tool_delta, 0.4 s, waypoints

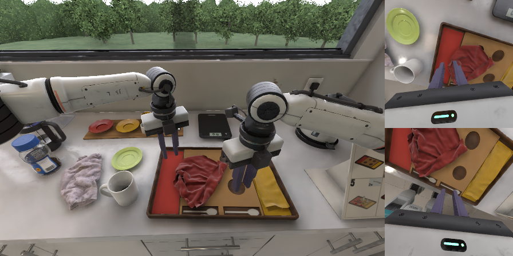R 140 396 233, 3 100 -5, 95 -1 31, 25. L -78 404 359, 0 100 0, 92 0 39, 28. Base. Head -3 39. Camera 532, 0 63 78, 100 0 0

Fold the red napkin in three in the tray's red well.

R510468509501495491500 L525496500501500511500 B500500500
